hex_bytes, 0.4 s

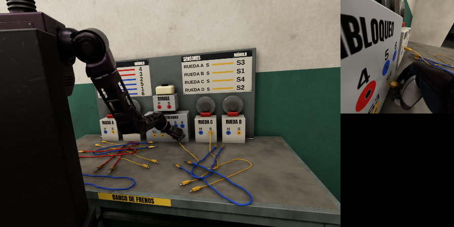R 23 395 1052, 15 85 51, 96 0 -28, 0, tips 12 30 90, 16 47 91, 5 38 53, -9 36 47, -19 35 43. Base. Camera 423, -2 22 97, 100 7 0

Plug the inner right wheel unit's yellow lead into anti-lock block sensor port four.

81B7F5810800800800FFF800800800800800800800800800800800800800800800800800800
